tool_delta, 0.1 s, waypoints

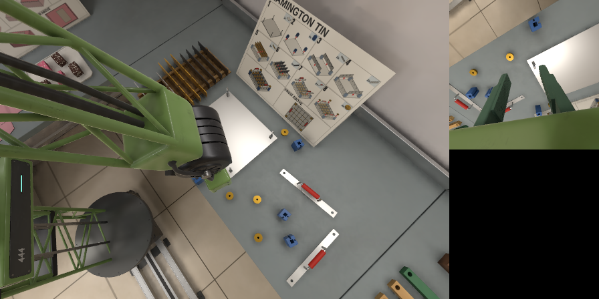R -62 531 106, 0 100 0, -44 0 90, 50. Base. Camera 1556, -7 95 31, 100 7 0

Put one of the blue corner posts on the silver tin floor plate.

R534524542500500489500 B500500500
